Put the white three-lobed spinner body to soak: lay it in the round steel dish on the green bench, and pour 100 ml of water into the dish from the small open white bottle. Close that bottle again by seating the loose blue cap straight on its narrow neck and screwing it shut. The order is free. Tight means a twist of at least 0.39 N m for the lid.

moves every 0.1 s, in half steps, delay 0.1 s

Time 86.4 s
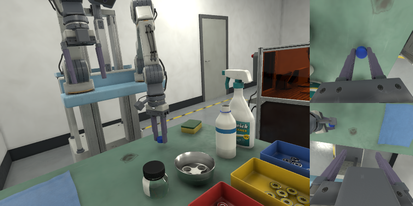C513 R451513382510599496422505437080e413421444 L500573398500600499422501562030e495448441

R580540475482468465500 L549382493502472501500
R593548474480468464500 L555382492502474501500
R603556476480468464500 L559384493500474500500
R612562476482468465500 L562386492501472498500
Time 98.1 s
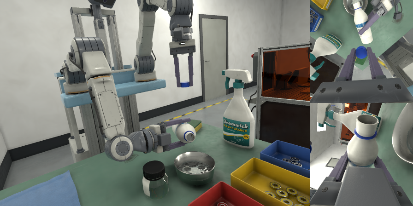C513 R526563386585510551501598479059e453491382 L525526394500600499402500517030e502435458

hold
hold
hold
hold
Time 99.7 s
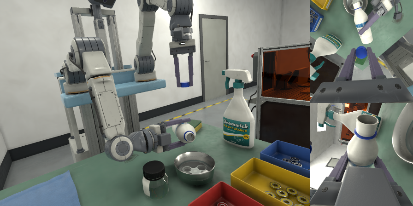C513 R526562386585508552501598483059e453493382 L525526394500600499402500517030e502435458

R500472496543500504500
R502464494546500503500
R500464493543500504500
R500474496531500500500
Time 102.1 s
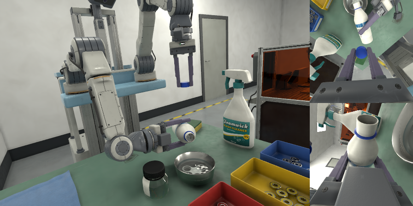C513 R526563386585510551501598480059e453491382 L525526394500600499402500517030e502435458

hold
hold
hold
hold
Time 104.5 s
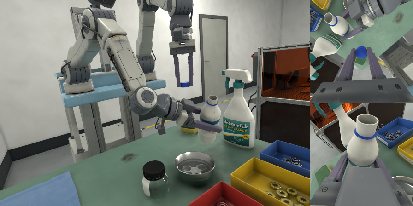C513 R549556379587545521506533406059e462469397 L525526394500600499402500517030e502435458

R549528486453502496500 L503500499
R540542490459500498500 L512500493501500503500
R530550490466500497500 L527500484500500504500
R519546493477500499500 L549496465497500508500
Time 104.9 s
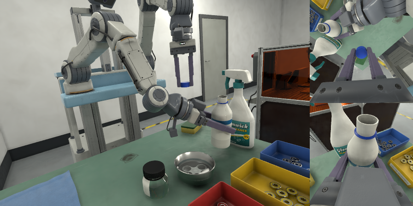C513 R557561376588547509506508401059e467474400 L526526393500600500402500518030e503436457

R509538496 L569494447496498510500
L584504435497492505500
R503512499 L590522429497484501500
L588546435500480496500
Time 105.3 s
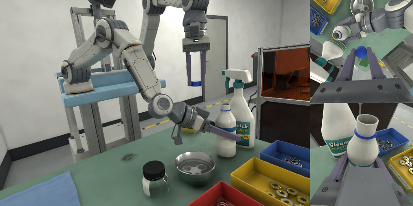C513 R558566376588547506506500400059e469477400 L537526385495600498401496515030e511445449

L580564444503478492500
L563566460503480492500
L544552471503486492500
L527532484
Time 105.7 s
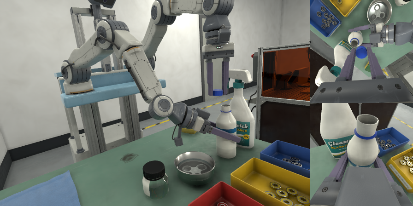C513 R559567376588547506506500400059e469478400 L548534377498600499400498505030e517455442

hold
L504506498500498500500
hold
hold
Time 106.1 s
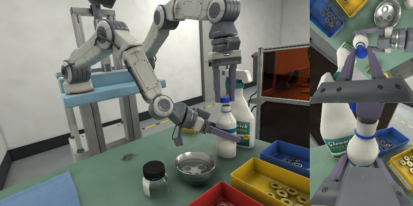C513 R559567376588547506506501400059e469478400 L552538375500600500400500501030e518460439

hold
L501502498
L502504497
L505508496
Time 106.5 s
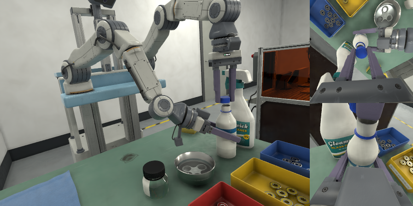C513 R559567376588547506506501400059e469478400 L552538375500600500400500501030e519461439

L505510496
L504512498
L500514500
L500514500
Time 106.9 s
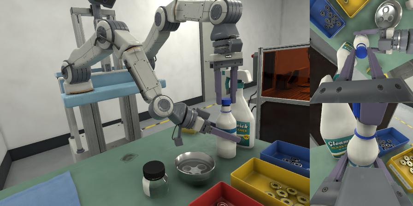C513 R559567376588547506506501400059e469478400 L552540374500600500400500501030e519462438

L500514500
L500512500
R500500500500500500500 L500500500
hold
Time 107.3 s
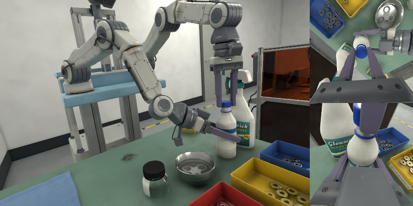C513 R559567376588547506506500400059e469478400 L552542374500600500400500501030e519462438

hold
hold
hold
hold
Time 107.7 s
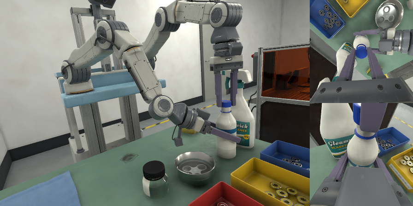C513 R559567376588547506506501400059e469478400 L552541374500600500400500501030e519462438

hold
L500502500
L500504500
L500508500
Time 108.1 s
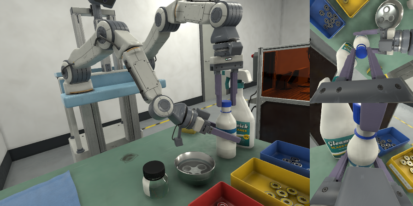C513 R558567376588547506506501400059e469478400 L552541374500600500400500501030e519462438

L500510500
L500510500
L500510500
L499510502
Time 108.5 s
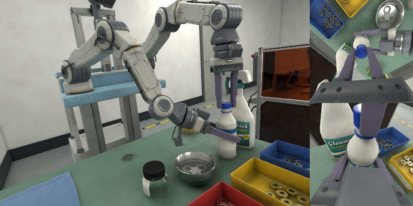C513 R558567376588547506506501400059e469478400 L552543374500600500400500501030e519463438

L499510502
L500510500
L500512500
L500510500
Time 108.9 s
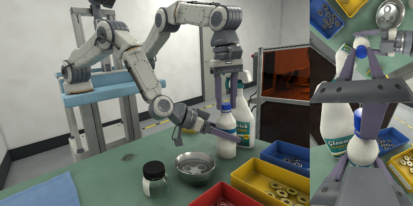C513 R558567376588547506506500400059e469478400 L552543374500600500400500501030e519463438

hold
hold
L502508501
hold
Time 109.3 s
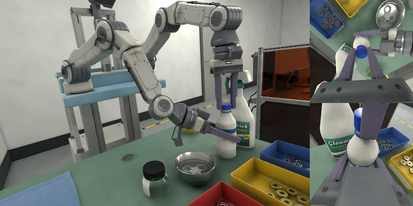C513 R558567376588547506506500400059e469478400 L552543374500600500400500501030e519463438

L499508497
L498508499
L497508501
L498508503
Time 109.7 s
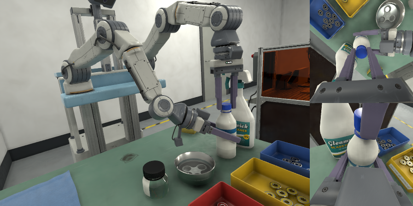C513 R558567376588547506506500400059e469478400 L552543374500600500400500501030e519463438

hold
hold
L501508503500500500500
L502508504
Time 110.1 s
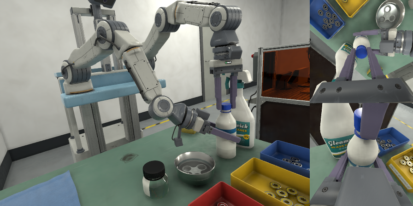C513 R558567376588547505506500400059e469478400 L552543375500600500400500501030e519462438

L503508502
hold
L504508500
hold
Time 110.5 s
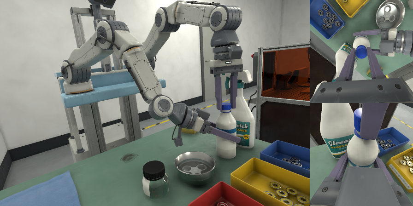C513 R559567376588548505506500400059e469478400 L552543375500600500400500501030e519463438

L504508498
hold
L502508497
L499508497
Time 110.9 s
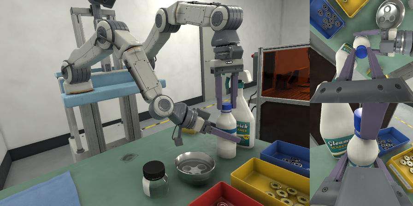C513 R559567376588548506506500400059e469478400 L552543374500600500400500501030e520463438

hold
L497508498
hold
L497508498
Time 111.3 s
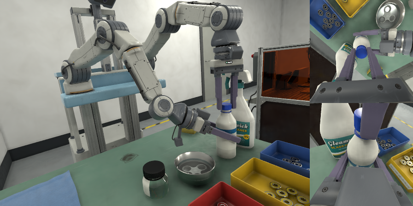C513 R558567376588547506506501400059e469478400 L552543374500600500400500501030e519463438

L496508500
hold
L496508502
L495508504
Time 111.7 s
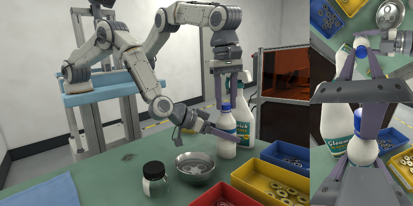C513 R558567376588547506506500400059e469478400 L552543374500600500400500501030e519463438

hold
L498508503
L498508503
L498508506
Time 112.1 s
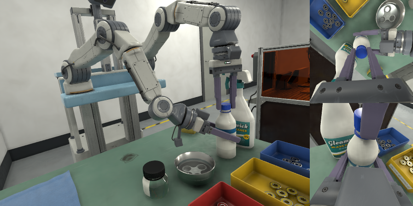C513 R558567376588547505506500400059e469478400 L552543375501600500400501501030e519462438

L500508507
L501508506
L502510504
L504510505
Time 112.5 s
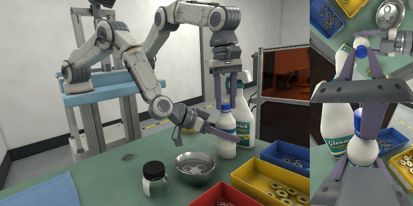C513 R558567376588547505506499400059e469478400 L552543375500600499400500501030e519462438

hold
L505508503
L508508503
R498498499
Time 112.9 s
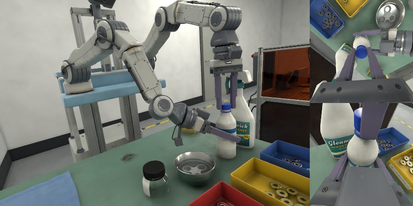C513 R559567376588548505506500400059e469478400 L552543375500600499400500501030e520462438

L506510502
L506510499
L507508497
hold
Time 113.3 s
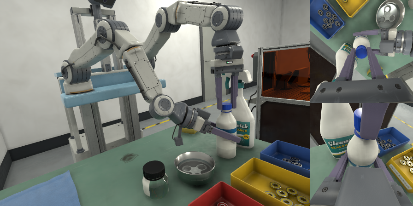C513 R559567376587548505506500400059e469478400 L553543375499600500400499501030e520463438

L505508496
L503508495
L502508494
hold
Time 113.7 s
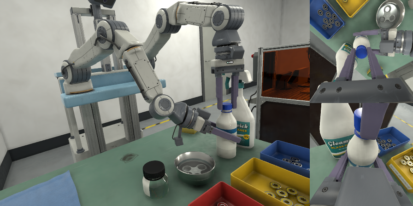C513 R559567376587548506506501400059e469478400 L553543374499600501400499501030e520464437

L502508494
L499506494
hold
L496506495
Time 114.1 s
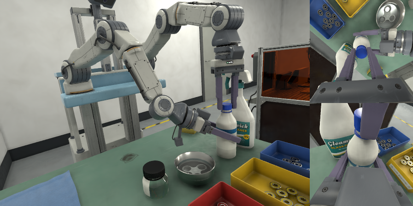C513 R559567376588548506506501400059e469478400 L552543374500600501400500501030e520464437

hold
L495506497
hold
L496508500
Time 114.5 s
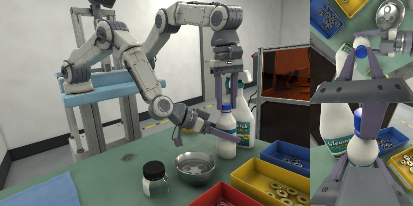C513 R558567375588547506506501400059e469478400 L552543374500600501400500501030e519464437

L494508501
hold
L495508504
hold
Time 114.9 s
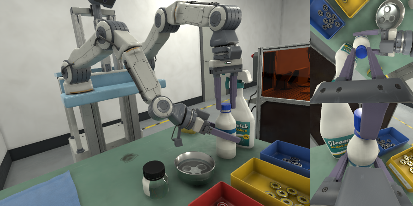C513 R558567376588547506506500400059e469478400 L552543374501600500400501501030e519463438

L495508504
L497508505
L497508508
hold
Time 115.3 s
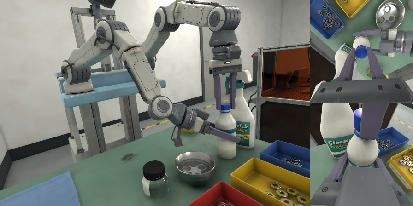C513 R558567376588547505506500400059e469478400 L552543374501600499400501501030e519462438

L500508507
L501508506
L503510507
hold
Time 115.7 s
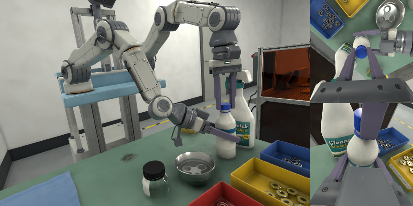C513 R558567376588547505506500400059e469478400 L552543375500600499400500501030e519462439

L503510507
L506510506
L507510504
L508510503
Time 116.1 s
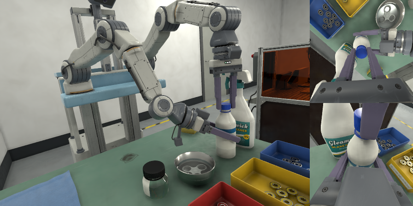C513 R558567376588548505506499400059e469477400 L552543375500600499400500501030e519462439

hold
L507508500
L507508500
L508508498
